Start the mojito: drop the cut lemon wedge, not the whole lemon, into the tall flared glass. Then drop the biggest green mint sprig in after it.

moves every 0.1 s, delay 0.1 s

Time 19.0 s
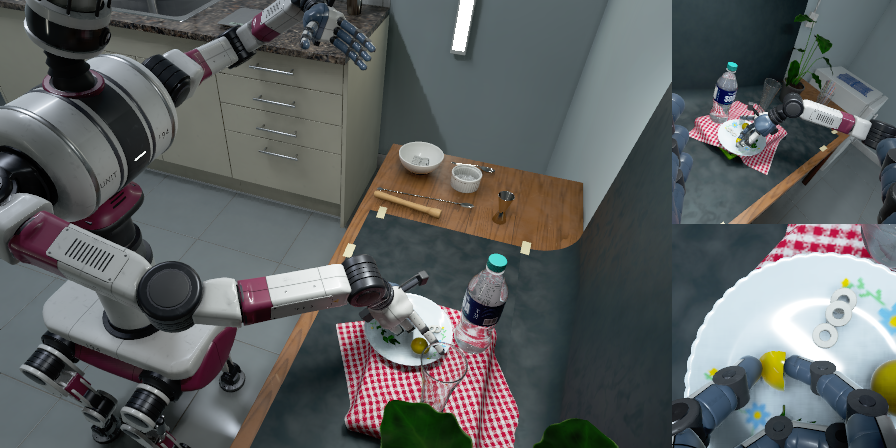C542 R540710410546584529543508410015t500475647i523604628m500508647r477478597e435654377 L501605509529519406411469467126t500576645i523426647m500426647r477426647e428639597

Rt500512498
Rt500513498
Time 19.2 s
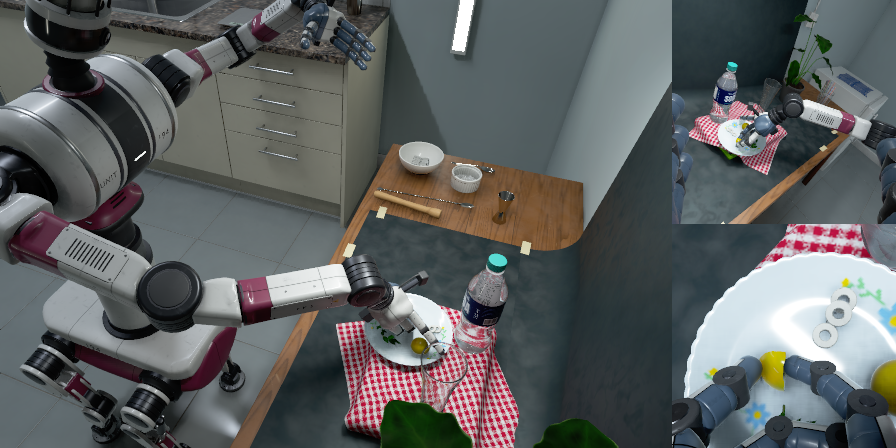C542 R540710410546584529543508410015t500476647i523604628m500508646r477478597e435654377 L501605509529519406411469467126t500576645i523426647m500426647r477426647e428639597

Rt500513498
Rt500510498m500498499
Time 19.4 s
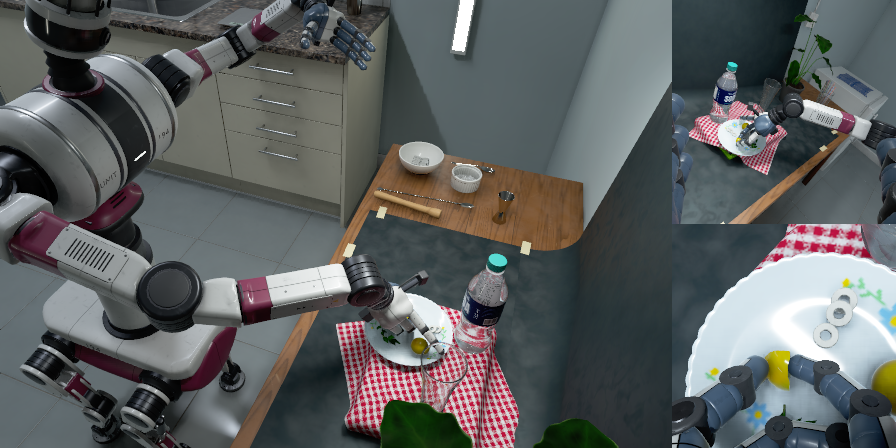C542 R540710410546584529543508410012t500481647i523604628m500511647r477478597e435654377 L501605509529518406411469467126t500576645i523426647m500426647r477426647e428639597

R500501500m500495499
Rm500492498
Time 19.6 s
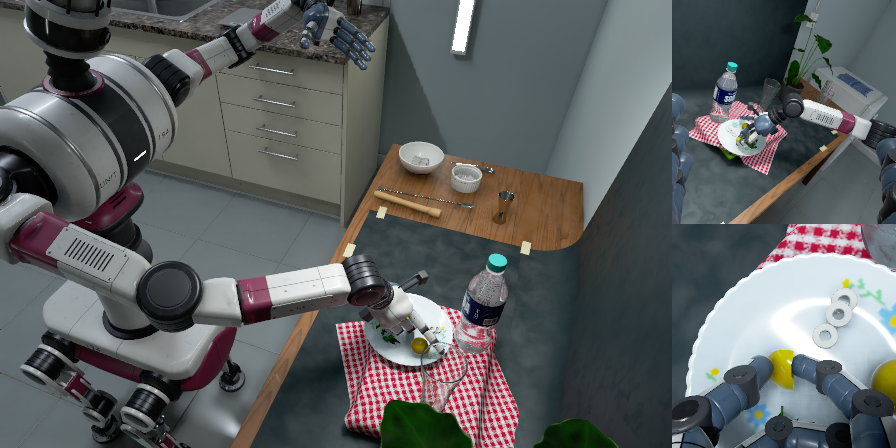C542 R540710411546584529543508410011t500484647i523604628m500512647r477478597e435654377 L501605509529518406411469467126t500576645i523426647m500426647r477426647e428639597

Rm500493498
Rm500492498
